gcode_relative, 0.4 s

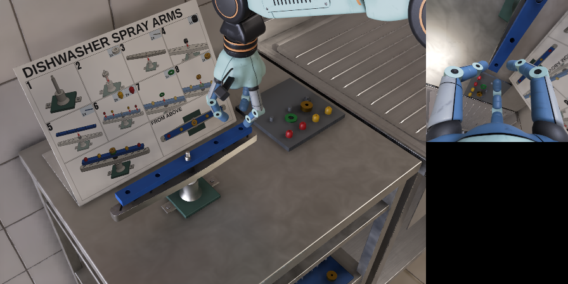R 515 199 158, -1 0 -100, 98 22 -1, 39, tips 0 -27 146, 24 14 147, -24 14 147. Camera -117 537 775, 66 -29 -70, -42 -91 -2

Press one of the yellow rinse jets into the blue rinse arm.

G91 G1 X14.8 Y-91.9 Z-15.3 A0.2 B-0.2 C-0.9 S21.5
M100 (thumb) 0.0 6.2 -0.5
M100 (index) -4.9 -3.3 0.3
M100 (middle) 4.9 -3.3 0.3
